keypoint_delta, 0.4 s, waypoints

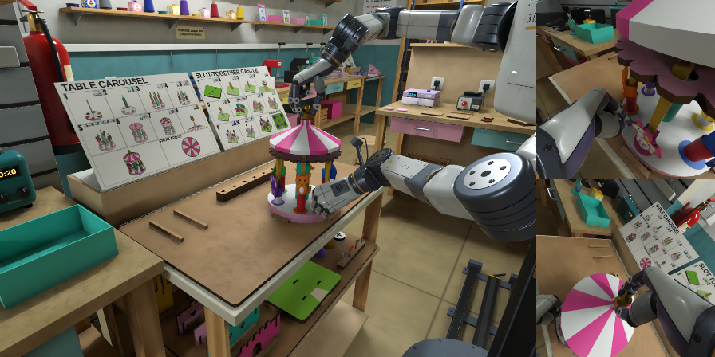R 104 172 877, -1 100 -1, -100 -1 0, 18, tips 16 28 124, 24 61 126, 6 62 125, -10 43 56, -22 42 51. L 137 421 791, -22 81 54, 93 1 36, 0, tips 9 -51 121, 19 -45 123, 6 -45 63, -10 -43 56, -22 -42 51. Base. Camera 471, 0 39 92, 100 0 0

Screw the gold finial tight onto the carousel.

R498500499486500493519501507t502524492i497488496m500490495r500499500l500500500 L500505499501502500501502499t508493498i501509496m500501501r500501501l500500500 B500501500
